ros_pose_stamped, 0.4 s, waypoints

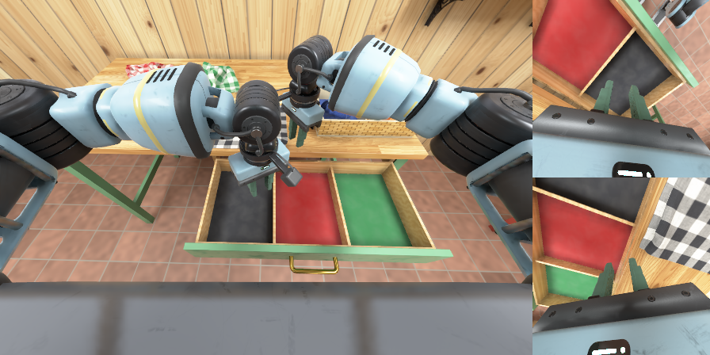R 599 -88 881, 0 0 -100, 87 50 0, 28. L 432 14 876, -1 0 -100, -47 88 0, 30. Base. Head 0 55. Camera 204 0 1246, 57 0 -82, 0 -100 0
right_pose: {position: {x: 0.5991, y: -0.0879, z: 0.8815}, orientation: {x: 0.501, y: 0.865, z: -0.002, w: 0.000}}
right_gripper: {position: 0.0278}
left_pose: {position: {x: 0.4323, y: 0.0136, z: 0.8763}, orientation: {x: 0.242, y: -0.970, z: -0.001, w: 0.003}}
left_gripper: {position: 0.0295}
base: {forward: 0.0000, left: 0.0000, turn_left: 0.000}
head: {pan: 0.001, tilt: 0.960}

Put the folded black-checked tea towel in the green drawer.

right_pose: {position: {x: 0.6090, y: -0.0660, z: 0.8762}, orientation: {x: 0.297, y: 0.955, z: -0.001, w: -0.001}}
left_pose: {position: {x: 0.4389, y: -0.0081, z: 0.8745}, orientation: {x: 0.143, y: -0.990, z: 0.000, w: 0.000}}
base: {forward: -0.0001, left: -0.0001, turn_left: 0.000}
